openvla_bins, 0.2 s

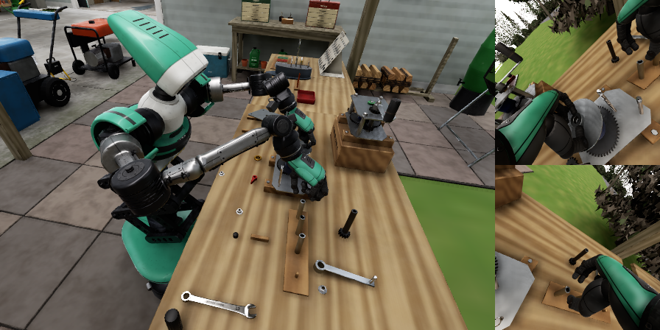R 160 77 693, -5 78 63, 94 26 -24, 32, tips 15 23 124, 23 70 125, 6 70 125, -10 40 66, -22 39 60. L 171 -60 853, -6 78 62, -94 -26 24, 13, tips 18 -28 106, 18 -66 108, 6 -45 63, -10 -43 56, -22 -42 51. Base. Camera 1447, 5 -78 -62

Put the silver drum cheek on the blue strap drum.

128 128 128 128 128 128 86 128 128 128 128 128 128 128 128 128 128 128 128 128 128 128 127 131 131 128 128 128 0 128 128 128 128 128 128 128 128 128 128 128 128 128 128 128 128 128 128
